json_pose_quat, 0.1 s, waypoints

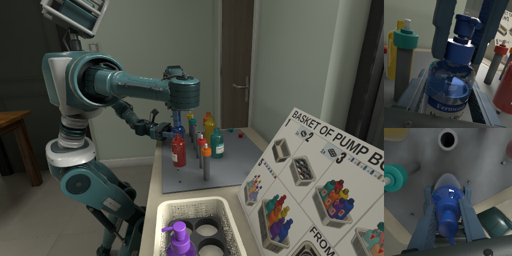R 335 -222 945, 0 0 -100, -71 -70 0, 31. L 339 -228 895, 51 -86 0, -86 -51 0, 52. Base. Camera -114 -1010 1241, 52 78 -34, 82 -57 -4
{"right": {"position": [0.335, -0.222, 0.945], "rotation": [0.000, -0.923, 0.386, 0.000], "gripper": 0.031}, "left": {"position": [0.339, -0.228, 0.895], "rotation": [0.347, 0.616, -0.350, 0.614], "gripper": 0.052}, "base": [0.000, 0.000, 0.000]}

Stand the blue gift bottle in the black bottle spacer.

{"right": {"position": [0.336, -0.223, 0.945], "rotation": [0.000, -0.922, 0.386, 0.001], "gripper": 0.000}, "left": {"position": [0.339, -0.227, 0.895], "rotation": [0.349, 0.614, -0.349, 0.616], "gripper": 0.080}}
